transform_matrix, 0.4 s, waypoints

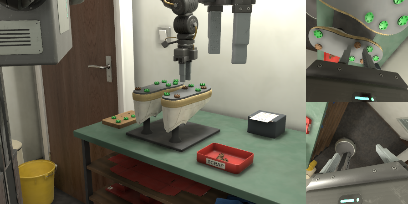R 437 -409 440, 0 0 -100, 0 -100 0, 110. L 546 347 242, 0 0 -100, 65 76 0, 34. Camera 245 -949 508, 13 96 -26, 99 -13 -2
right matrix: 1.000 -0.001 -0.001 0.437 -0.001 -1.000 0.001 -0.409 -0.001 -0.001 -1.000 0.440; gripper: 0.110
left matrix: -0.758 0.652 0.000 0.546 0.652 0.758 -0.004 0.347 -0.003 -0.003 -1.000 0.242; gripper: 0.034

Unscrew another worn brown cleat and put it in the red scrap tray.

right matrix: 1.000 -0.001 0.000 0.437 -0.001 -1.000 0.000 -0.408 0.000 0.000 -1.000 0.440
left matrix: -0.758 0.652 0.001 0.547 0.652 0.758 -0.004 0.349 -0.003 -0.003 -1.000 0.211
